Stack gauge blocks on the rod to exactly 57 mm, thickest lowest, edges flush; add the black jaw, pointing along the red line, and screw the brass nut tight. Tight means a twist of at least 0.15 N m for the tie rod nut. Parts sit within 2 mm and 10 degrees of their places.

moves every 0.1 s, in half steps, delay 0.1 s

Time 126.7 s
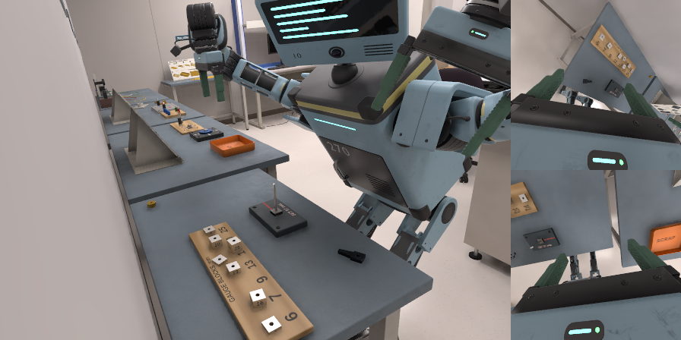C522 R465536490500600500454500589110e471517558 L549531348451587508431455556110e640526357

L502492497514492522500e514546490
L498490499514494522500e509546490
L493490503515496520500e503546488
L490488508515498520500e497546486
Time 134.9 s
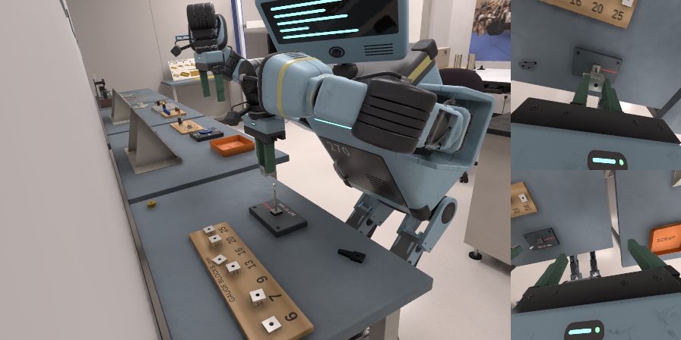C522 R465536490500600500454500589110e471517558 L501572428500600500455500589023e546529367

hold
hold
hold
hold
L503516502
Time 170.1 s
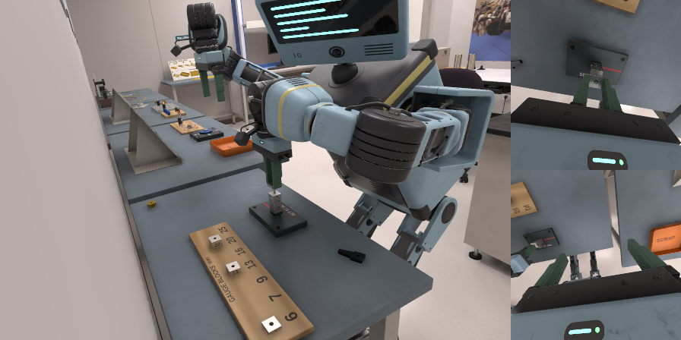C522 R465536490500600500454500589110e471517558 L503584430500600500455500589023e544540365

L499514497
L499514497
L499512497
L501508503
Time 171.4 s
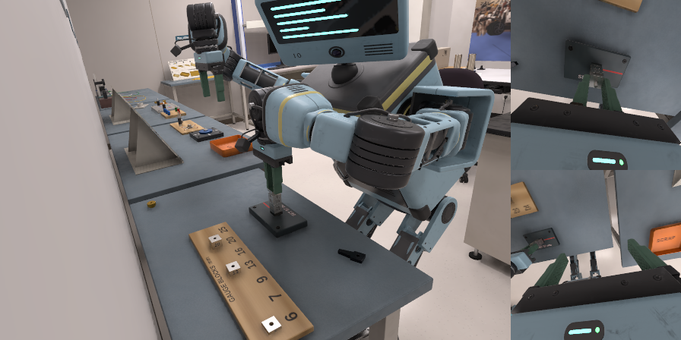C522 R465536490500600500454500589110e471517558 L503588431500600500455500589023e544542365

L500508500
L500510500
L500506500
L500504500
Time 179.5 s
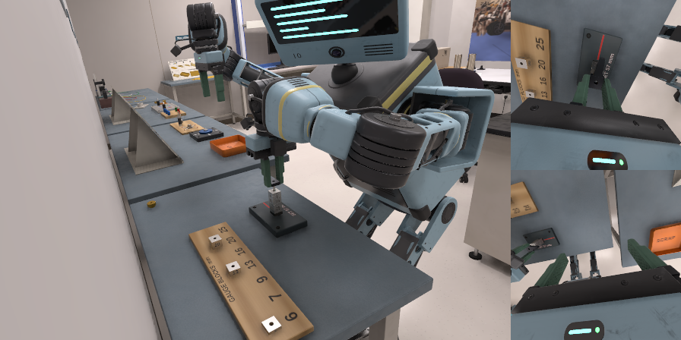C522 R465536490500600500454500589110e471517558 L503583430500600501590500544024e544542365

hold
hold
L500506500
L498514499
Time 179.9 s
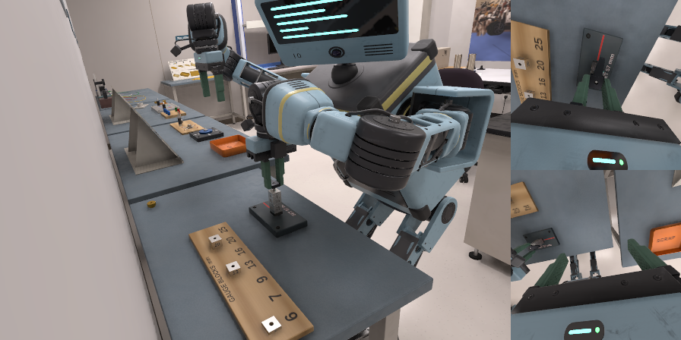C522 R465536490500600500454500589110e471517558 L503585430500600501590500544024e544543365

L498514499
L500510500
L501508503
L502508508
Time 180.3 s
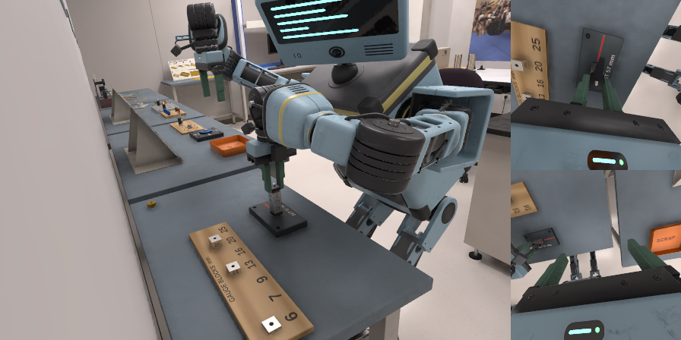C522 R465536490500600500454500589110e471517558 L503587430500600500590500544024e544544365

L501510506
hold
L499502502500500500500
hold
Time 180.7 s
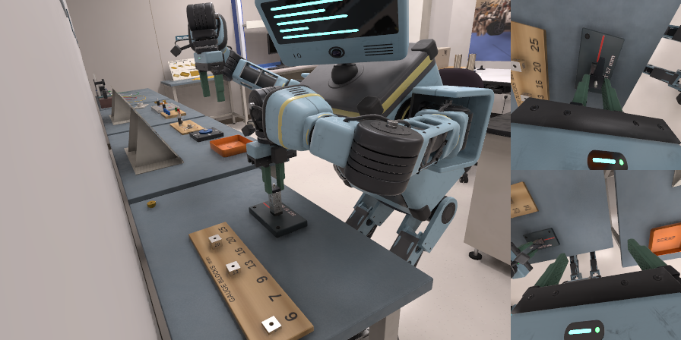C522 R465536490500600500454500589110e471517558 L503588430500600500590500544024e543544365

hold
hold
L499502502500500500516
hold
hold
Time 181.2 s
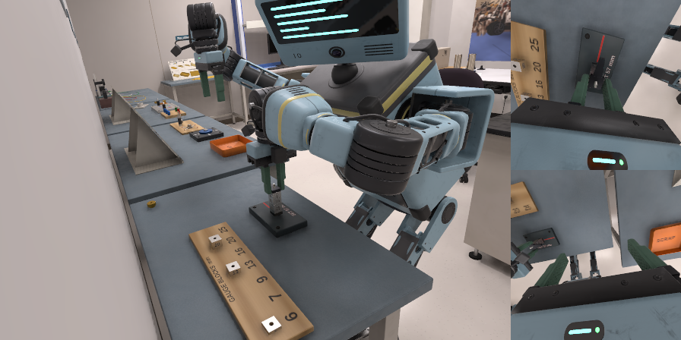C522 R465536490500600500454500589110e471517558 L503588430500600500590500545034e543544365

hold
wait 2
R491510496500500500460 L500486500
R478524490500500500460 L501470498
R460548480500500500460 L508460488e513476492
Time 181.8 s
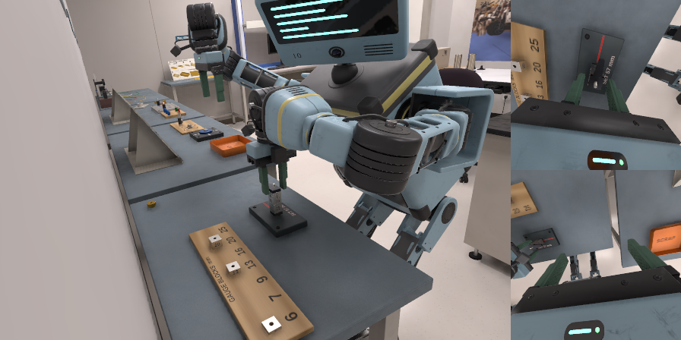C522 R465537490500600500454500589110e471518557 L503587431500600500590500545040e543544365

R441568472500500500460 L515456471e528472480
R428584464500500500460 L529462440
R422590462500500500472 L545472412
R421590459e480538469 L554476394e604486435
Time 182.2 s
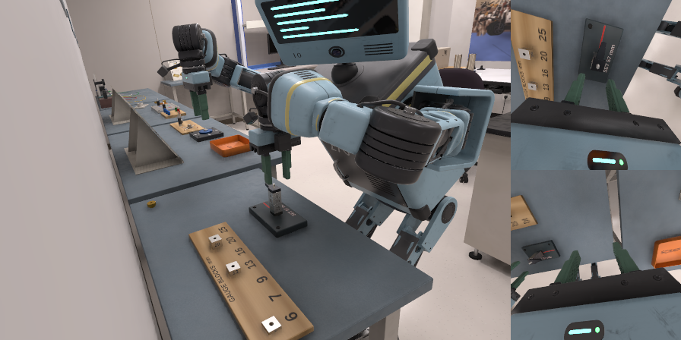C522 R451553483501600500454500589046e466527552 L508578421500600500590500544040e554540357

R420594461499500502500e481536463 L558480389e616484439
R419594460e483540457 L559480388e615500447
R417594458e484542448 L559480388e611514457
R417594458 L557480387e609516467
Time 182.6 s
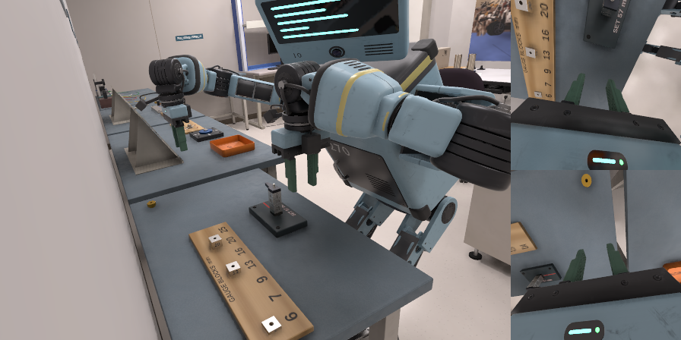C522 R436570475500600500454500589040e463533545 L519574400500600500590500544040e573538348

R419590460 L555480390e599516478
R424584463 L552482398e592516485
R430572467 L546486410
R449550475 L533490437
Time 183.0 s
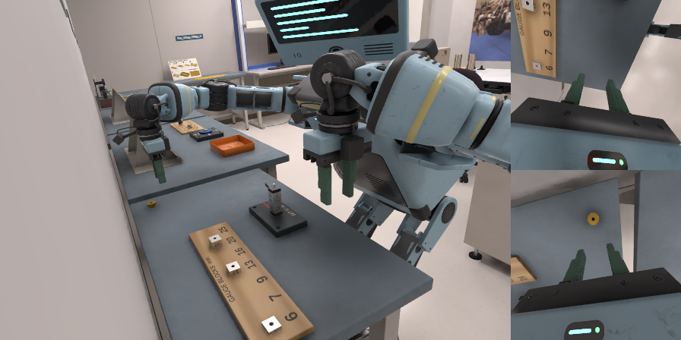C522 R416592466501600500454500589040e461544527 L532569374500600501590500544040e599543342

R468530483 L519494462
R484512492 L510496482
R494502498
hold
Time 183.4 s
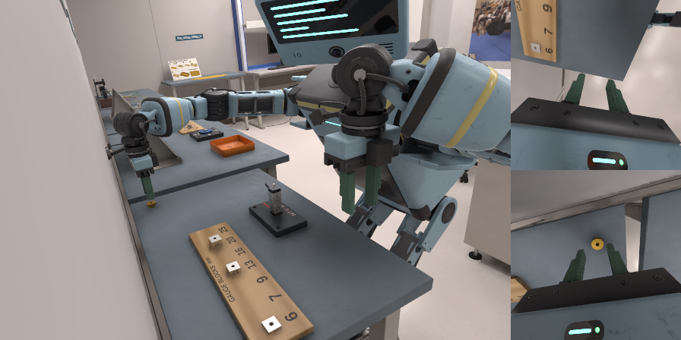C522 R410598463500600500455500589040e461547521 L536568367500600500590500545040e603544342

hold
hold
R499512502
R499526504
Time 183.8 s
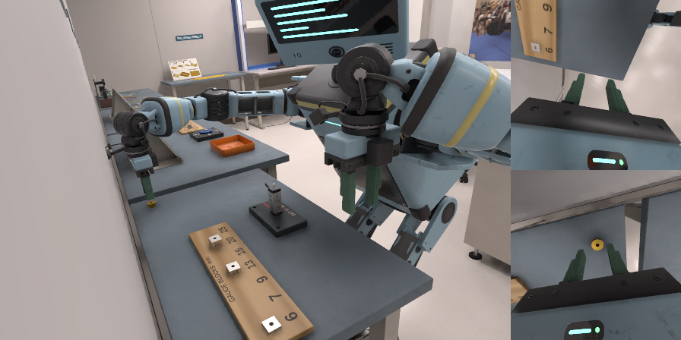C522 R410598463500600500454500589040e461547521 L536568367500600500590500545040e603544342

R499540504
R498544503
R499536502
R501522503
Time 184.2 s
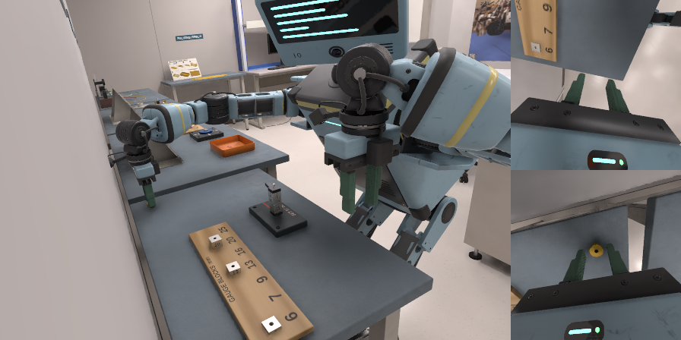C522 R410606464500600500454500589040e461551522 L536568367500600500590500545040e603544342

R500510500
hold
hold
hold
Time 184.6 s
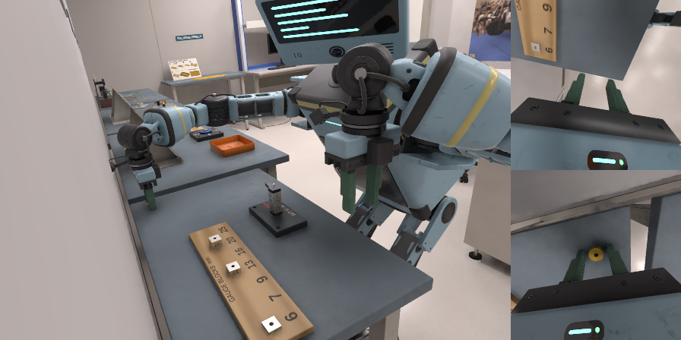C522 R410608464500600499455500589040e461551522 L536568367500600500590500545040e603544342

R500504500
R500500500500500500461
hold
R499500502
hold
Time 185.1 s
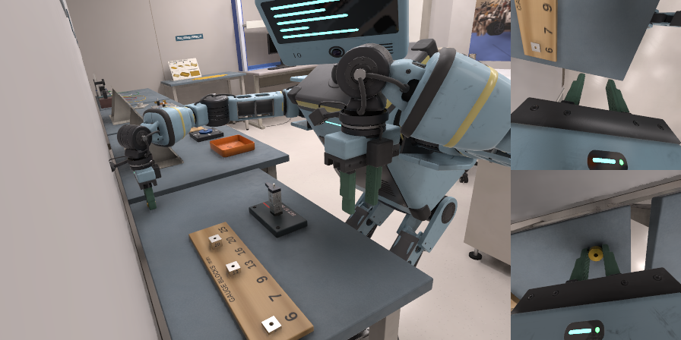C522 R410608464500600499455501589024e460551523 L536568367500600500590500545040e603544342

R500498500
R500486500
R504468498500498500500
R523442491500494500500
R546422483500486500500
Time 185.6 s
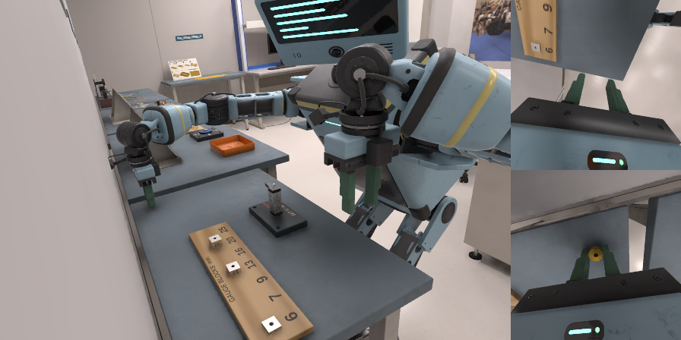C522 R411603464500600499454500589024e461548523 L536568367500600500590500545040e603544342

R567410473500476500500
R582410468501468498500 L500500500
R591416465501460498500
R598424462501454498500
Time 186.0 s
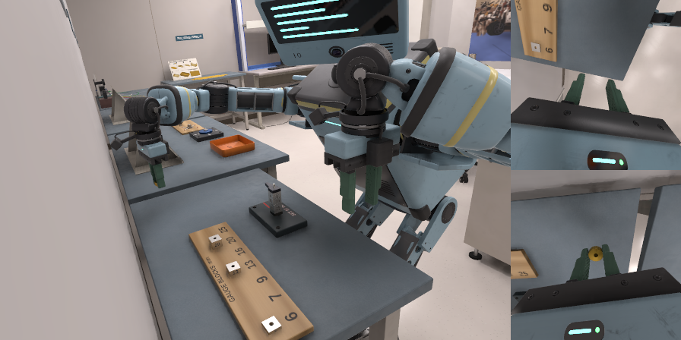C522 R426584458499600500437500578024e462538526 L536568367500600500590500545040e603544342

R607444459501452498500e509466490
R615462455501450498500e510474482
R619480452501452498500e510482475
R622492452499454497500e510486468
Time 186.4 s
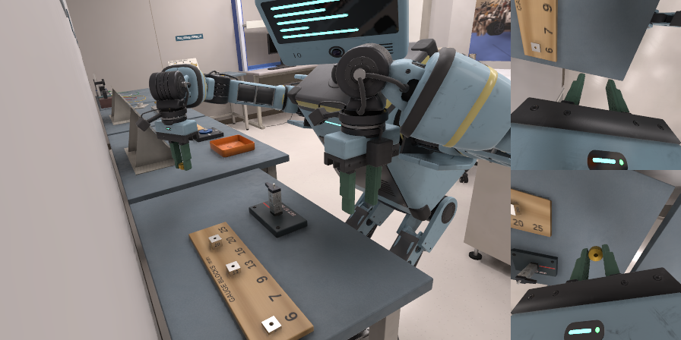C522 R450573449499600500413499550024e464532522 L536568367500600500590500545040e603544342

R622500452499454497500e511492459
R622502452498454499500
R622504452500458500500
R619504452501460498500
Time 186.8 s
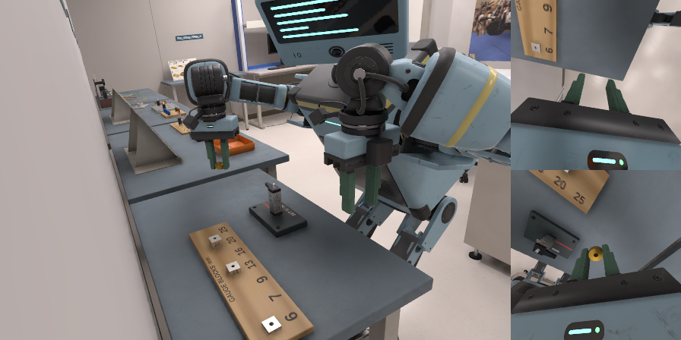C522 R476573438500600499402500518024e467531512 L536568367500600500590500545040e603544342

R612504455501466498500
R598502462498474499500
R572500472498482499500
R543500483500490500500
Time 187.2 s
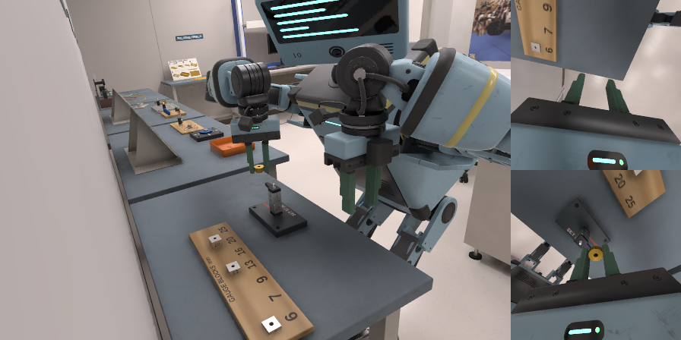C522 R499573429500600500400500495024e472530500 L536568367500600500590500545040e603544342

R519502493500496500500
R504500498
hold
R500500500
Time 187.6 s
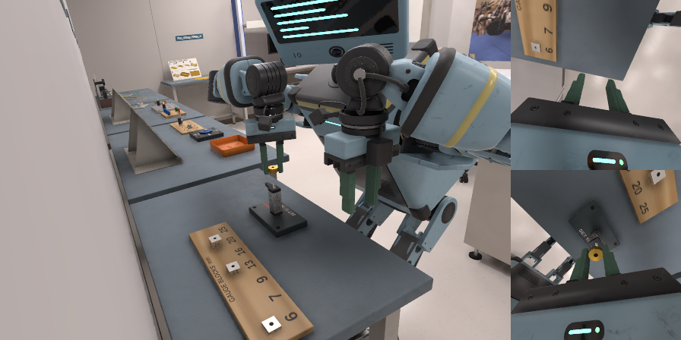C522 R503573428500600500400500492024e473530498 L536568367500600500590500545040e603544342

hold
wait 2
R499516504500490500500e496504507
R499532509500478500500e491512510
R499536509501474498500
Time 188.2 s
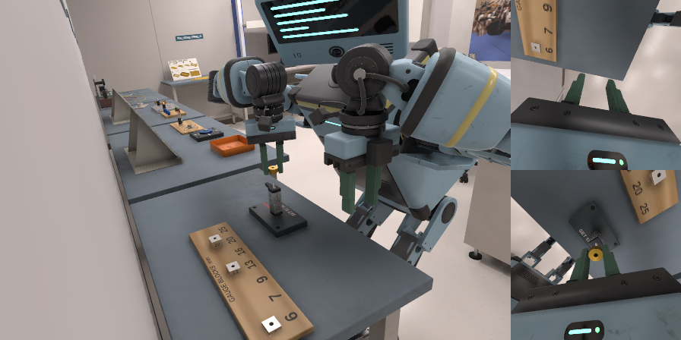C522 R503576429500600500401500487024e472532499 L536568367500600500590500545040e603544342

R499528504501476498500
R501522503500486500500
R501514503
R500510500
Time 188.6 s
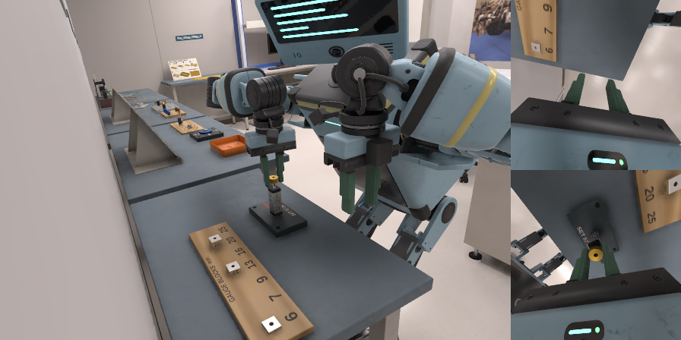C522 R503582430500600500404500473024e471535499 L536568367500600500590500545040e603543342

R500510500
hold
R500502500
hold
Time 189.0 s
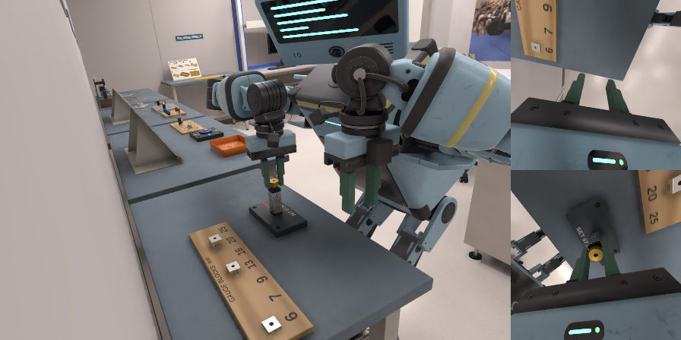C522 R503583430500600500404500473024e471536499 L536568367500600500590500545040e603543342

hold
R500502500
R500504500
R500504500
R500504500500508500500
R500504500500550500500
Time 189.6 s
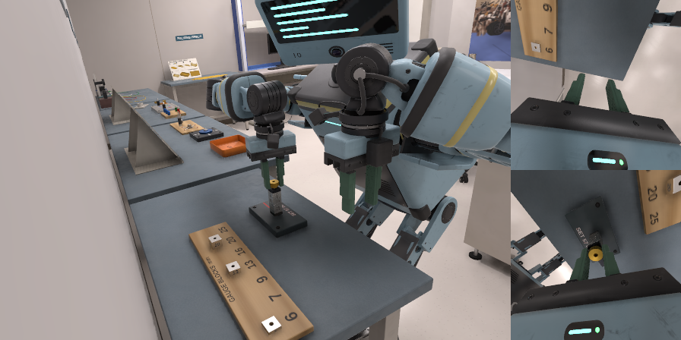C522 R503584430500600500403500474024e470536499 L536568367500600500590500545040e603543342

R500504500500594500500
R500504500500614500500e504478505
R500504500499620502500
R500504500499622502500
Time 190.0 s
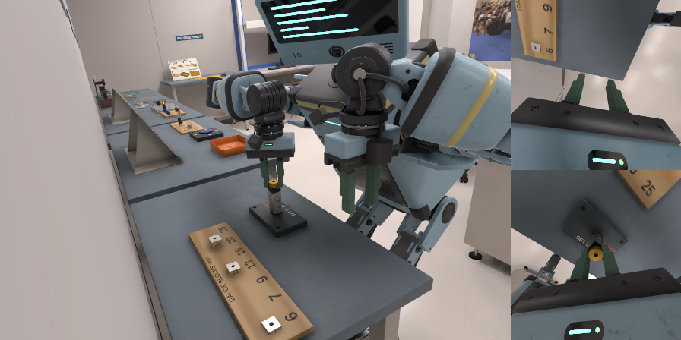C522 R503584430500600500408501540024e471532500 L536568367500600500590500545040e603544342

R500504500500622500500
R500504500500620500500e508474503
R500504500500620500500
R499504502500620500500
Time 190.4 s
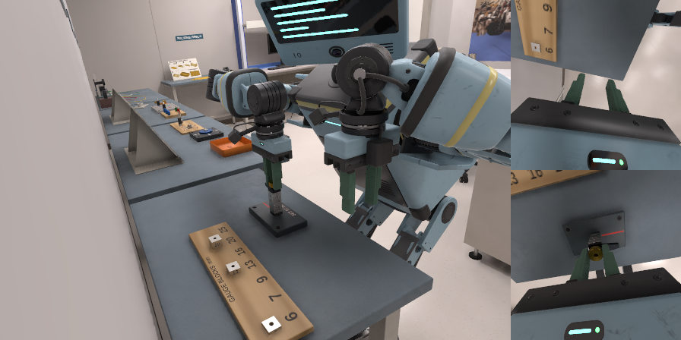C522 R503584430500600499474501597024e473527501 L536568367500600500590500545040e603543342

R499504502502618501500e511474502
R499504502502620501500
R499504502501620503500e515466503
R499504502501620503500
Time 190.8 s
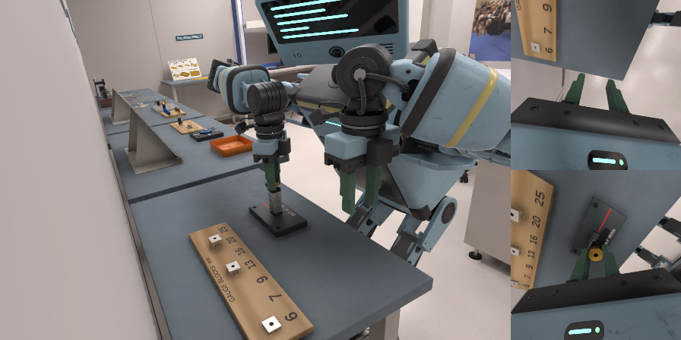C522 R503584430500600500559500581024e475521501 L536568367500600500590500545040e603544342

R499504502501618503500
R499504502500618500500e519468501
R499504502499620502500
R499504502501620503500
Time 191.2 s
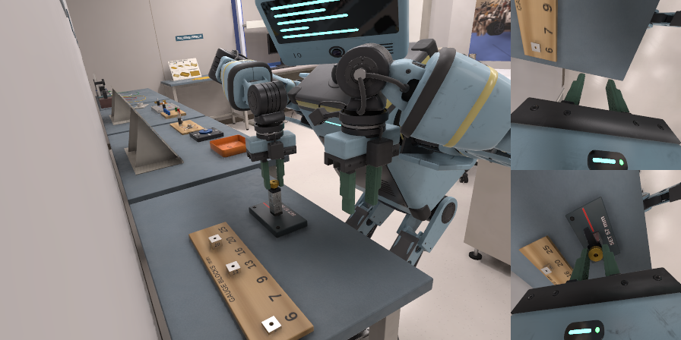C522 R503584430500600500600500505024e479514502 L536568367500600500590500545040e603544342

R499504502502620501500
R499504502502620501500e529462496
R499504502502620501500
R499504502501618503500
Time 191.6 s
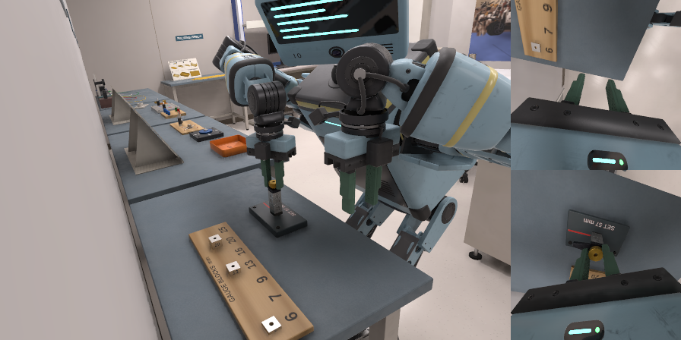C522 R503584430501600500566500425024e485506501 L536568367500600500590500545040e603543342

R499504502502618501500
R499502502502618501500e544462491
R499502502502618501500
R499502502502620501500e537472491
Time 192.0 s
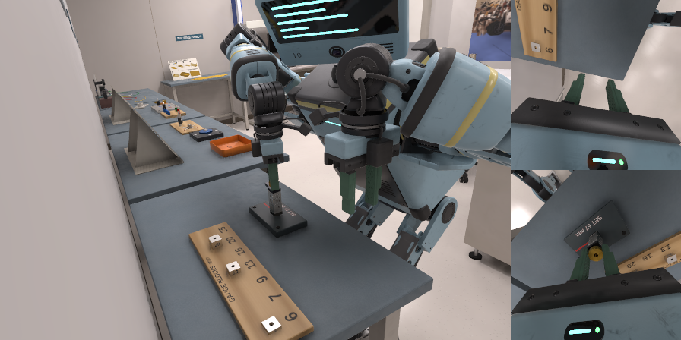C522 R503584429501600500495500400024e491501500 L536568367500600500590500545040e603544342

R499502502502612501500e521486495
R499500502502570501500
R499500502502524501500
Re496502499
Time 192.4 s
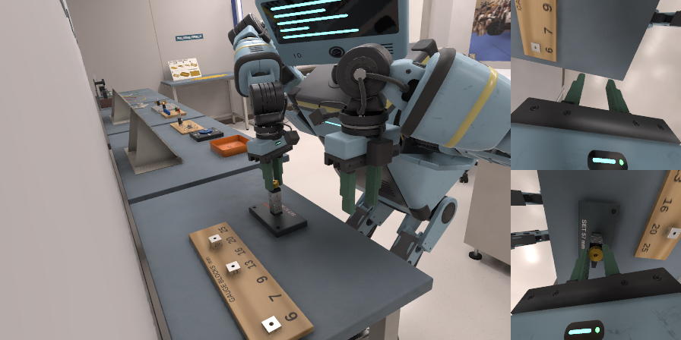C522 R503584429501600499428500431024e497496499 L536568367500600500590500545040e603544342

hold
hold
R502500501502452501514e448544509
R502496501503404499508e402590516
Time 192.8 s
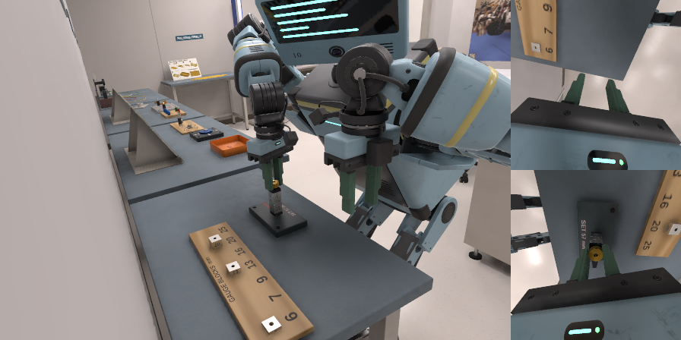C522 R503584429500600500430500428024e492500500 L536568367500600500590500545040e603544342

R497494501499388497500e415590512
R496494499498388499500
R501496498500388500500
R501498498500388500500
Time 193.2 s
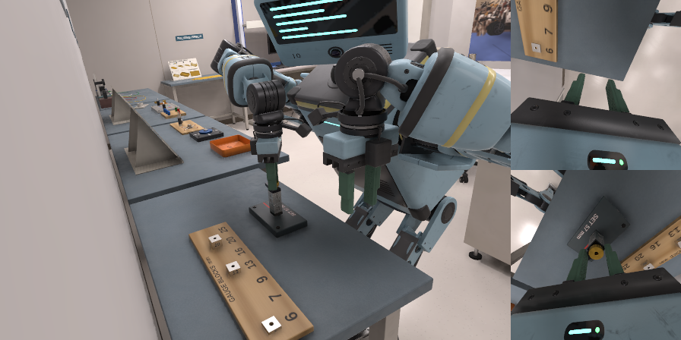C522 R503583430501600500495500400032e480513502 L536568367500600500590500544040e603544342

R500500500500388500500
R500500500501388498500
R500500500501388498500
R500500500500388500500
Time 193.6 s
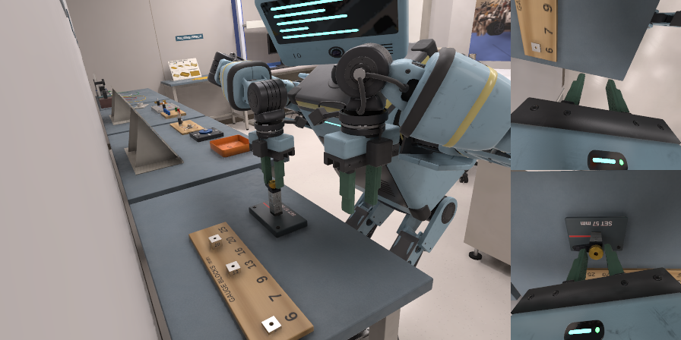C522 R503583430500600501578500437032e475522501 L536568367500600500590500545040e603544342

R500500500500388500500e491520499
R500500500501388498500
R501500498501388498500
R499502497500388500500
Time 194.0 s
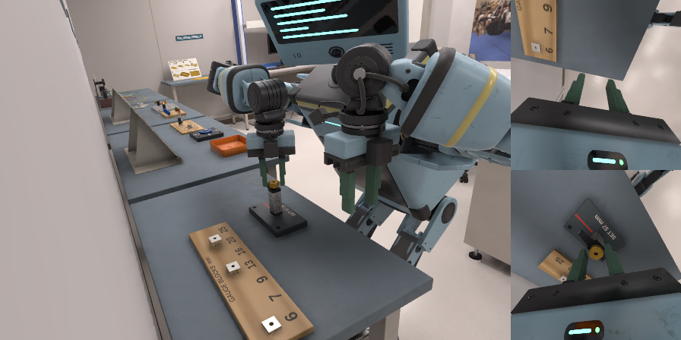C522 R503583430500600501599500516032e473527500 L536568367500600500590500545040e603544342

R501500498500390500500e496512499
R500500500501390498500e497506501
R500500500501390498500
R500502500501390498500
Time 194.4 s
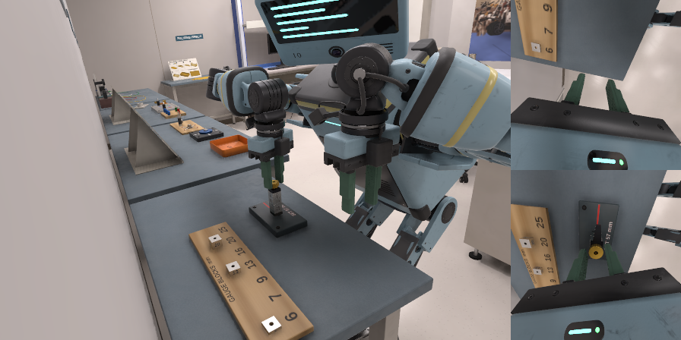C522 R503583429499600500563500578032e472529500 L536568367500600500590500545040e603543342

R500500500500390500500
R500500500500388500500e498514496
R501500498501388498500
R500500500501388498500
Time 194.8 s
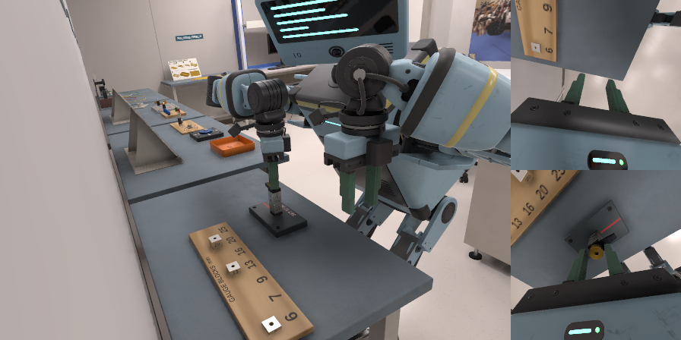C522 R503583429500600500475500597032e471535499 L536568367500600500590500545040e603544342

R500500500500388500500
R500500500500388500500
R502500501501388498500e498510499
R500500500500398500480
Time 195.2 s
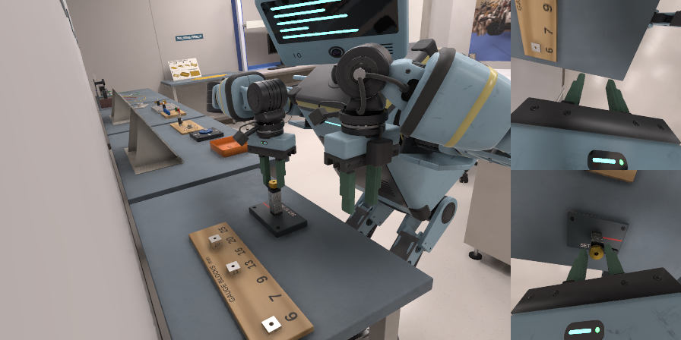C522 R503583429500600500411500546032e470539499 L536568367500600500590500545040e603544342

R498500499500474500500
R501500498500564500500
R501500498500610500500
R501500498499618502500
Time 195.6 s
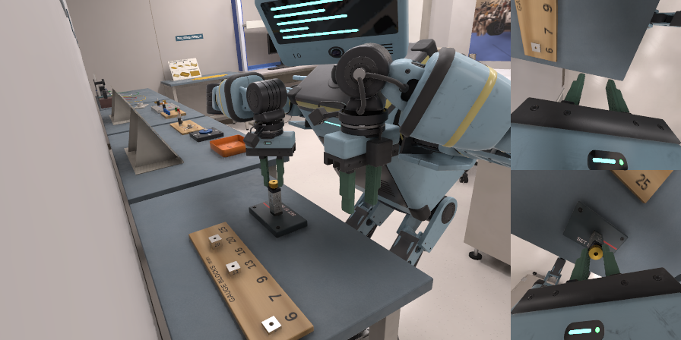C522 R503583430500600500408500539024e470538499 L536568367500600500590500545040e603544342

R501500498499622502500e504476505
R501500498500620500500
R501502498500620500500
R501502498499620502500
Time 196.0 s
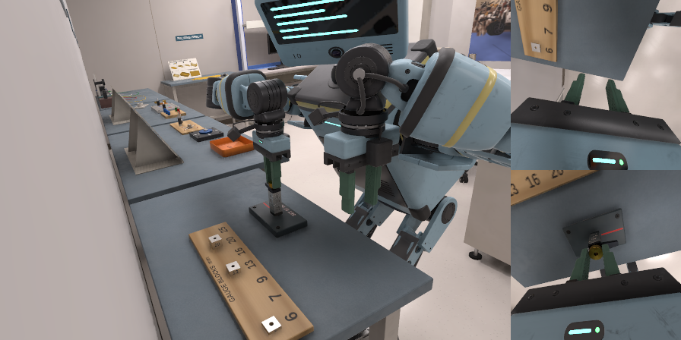C522 R503583430500600500472500596024e471534499 L536568367500600500590500544040e603544342

R501502498499620502500e507472504
R501502498499620502500
R501502498499618502500
R501502498499618502500
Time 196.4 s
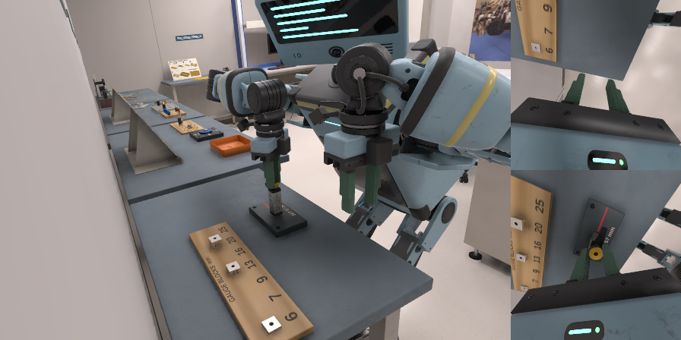C522 R503583430500600501567500574024e473528500 L536568367500600500590500545040e603544342

R501502498499618502500
R501502498499620502500e511472502
R501502498499620502500
R501502498499620502500
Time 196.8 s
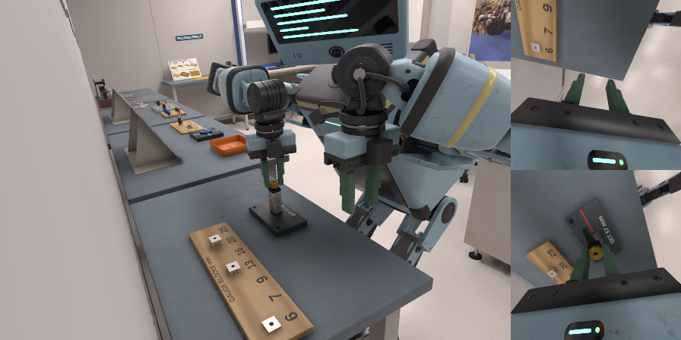C522 R503583430500600501600500506024e474524501 L536568367500600500590500545040e603544342

R499502497499620502500e515468503
R499502497499620502500
R499502497499620502500
R498502499501620503500e522464500
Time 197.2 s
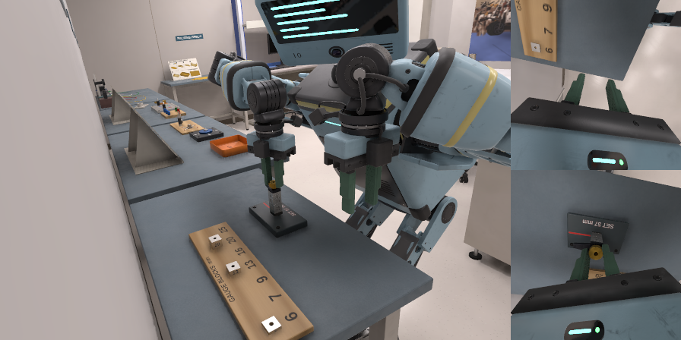C522 R503583430501600500559500419024e478516501 L536568367500600500590500545040e603544342

R498502499501620503500
R498502499501620503500
R498502499502618501500
R500502500500620500500e534460496
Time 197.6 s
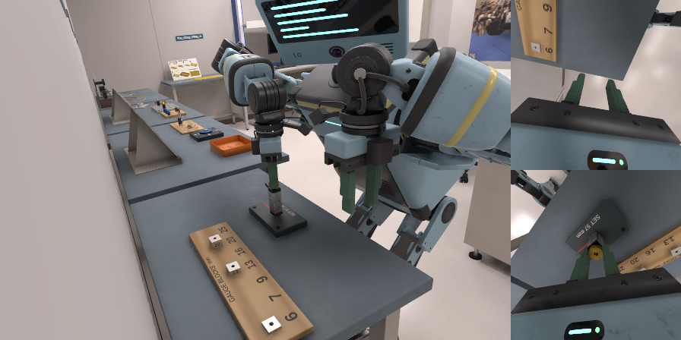C522 R503583429500600500473500404024e483509501 L536568367500600500590500545040e603544342

R500502500499620502500
R500502500501616503500
R499502502502576501500
hold
